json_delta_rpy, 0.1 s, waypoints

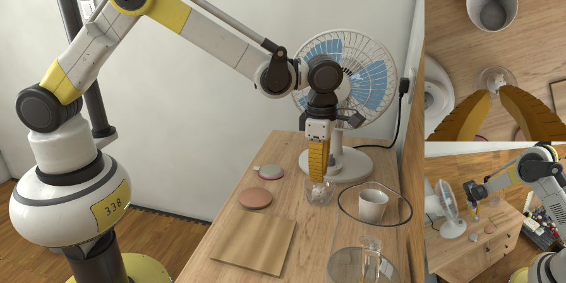R 677 177 72, 1 0 -100, -9 -100 0, 14. Camera 751 -536 522, -41 80 -44, 91 41 -9

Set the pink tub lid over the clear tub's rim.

{"arm": {"position": {"x": -117.9, "y": 67.6, "z": 10.0}, "rotation": {"roll": -1.6, "pitch": -18.3, "yaw": 2.6}}}
